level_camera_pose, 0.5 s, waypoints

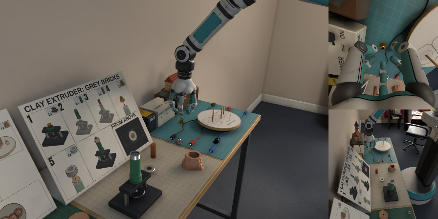R 93 519 1158, 0 100 0, 39 0 -92, 36, tips 0 -26 146, 26 -8 146, 15 21 146, -15 21 147, -25 -8 147. Camera 584, 1 41 91, 100 -2 0
R523630540500600500539500408036t500500500i500500500m500500500r500500500l500500500

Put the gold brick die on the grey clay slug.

R523637540500600500539500408028t500504500i496501499m498496499r503496499l504501499
